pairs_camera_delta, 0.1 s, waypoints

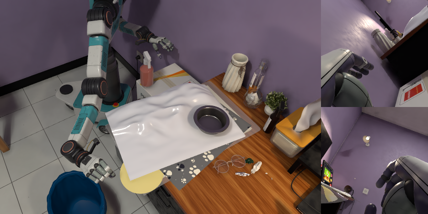R -160 249 872, 79 61 -3, 22 -32 -92, 15, tips 17 24 104, 17 71 106, 6 36 87, -9 32 78, -19 32 71. L 27 -329 1528, 53 84 13, -48 17 86, 93, tips 15 10 122, 21 -103 119, 4 -105 123, -13 -106 119, -28 -102 98. Camera 1579, 3 -67 -74

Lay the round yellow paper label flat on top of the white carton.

R: position x=+11 y=+4 z=+5 grip=+1 thumb thumb_x=+0 thumb_y=-1 thumb_z=+0 index index_x=+0 index_y=+0 index_z=+0 middle middle_x=+0 middle_y=+0 middle_z=+0 ring ring_x=+0 ring_y=+0 ring_z=+0 little little_x=+1 little_y=+1 little_z=+0 | L: position x=+1 y=+0 z=+0 rotation rx=+0.1 ry=-0.5 rz=-0.2
